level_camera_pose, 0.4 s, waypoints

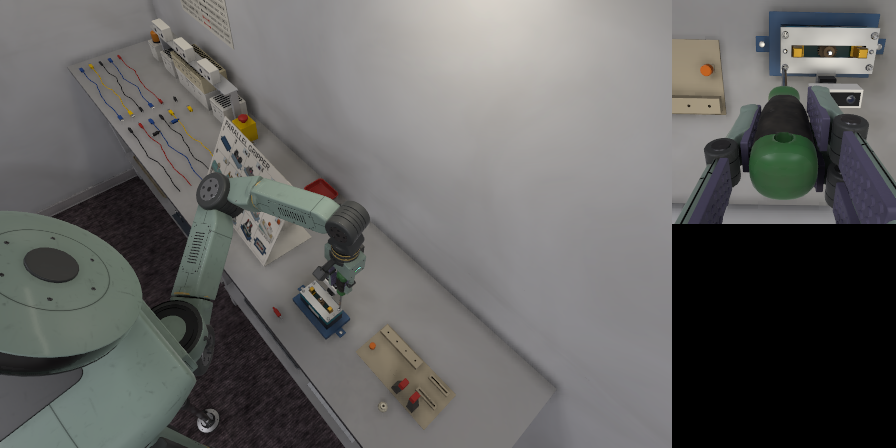R 42 857 451, 0 100 0, -66 0 75, 30. Base. Camera 1094, 2 81 59, 100 -3 0
R511714363500600500434500575030 B500500500

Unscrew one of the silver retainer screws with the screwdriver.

R510716363500600500437500578000
